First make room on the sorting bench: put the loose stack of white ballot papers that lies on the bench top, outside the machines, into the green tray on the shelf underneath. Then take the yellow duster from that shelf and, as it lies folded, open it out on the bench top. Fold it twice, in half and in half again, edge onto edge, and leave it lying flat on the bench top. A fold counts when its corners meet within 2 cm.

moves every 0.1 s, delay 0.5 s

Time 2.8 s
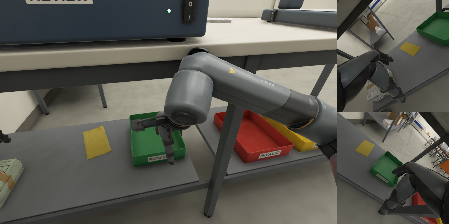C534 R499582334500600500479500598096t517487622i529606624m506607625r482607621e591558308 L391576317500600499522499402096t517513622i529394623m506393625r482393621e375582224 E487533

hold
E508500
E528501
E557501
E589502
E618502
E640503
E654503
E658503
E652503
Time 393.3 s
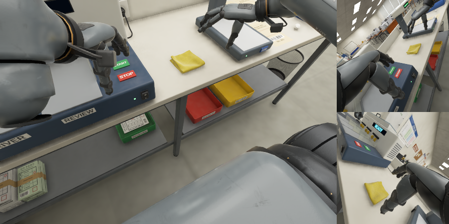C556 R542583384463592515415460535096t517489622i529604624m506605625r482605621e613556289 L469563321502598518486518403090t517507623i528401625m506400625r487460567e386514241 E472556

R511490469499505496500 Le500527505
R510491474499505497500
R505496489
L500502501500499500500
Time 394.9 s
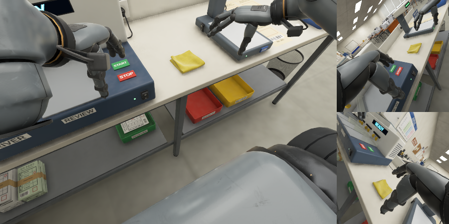C556 R547579371470594516417466544096t517489622i529604624m506605625r482605621e618558275 L467562318502598518488518402090t517507623i528401625m506400625r487460567e382542248 E472556

hold
hold
hold
hold
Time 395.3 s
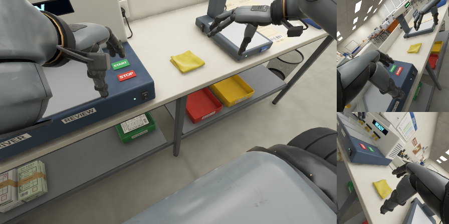C556 R547579371470594516417466544096t517489622i529604624m506605625r482605621e617558274 L467562318502598518488518402090t517507623i528401625m506400625r487460567e382542249 E472556

hold
hold
hold
hold
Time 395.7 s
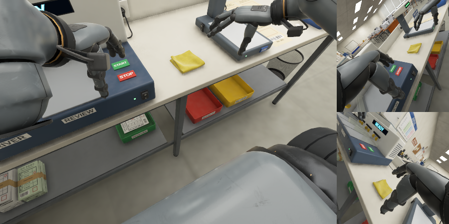C556 R547579371470594516417466544096t517489622i529604624m506605625r482605621e617558275 L467562318502598518488518402090t517507623i528401625m506400625r487460567e382542249 E472556

done
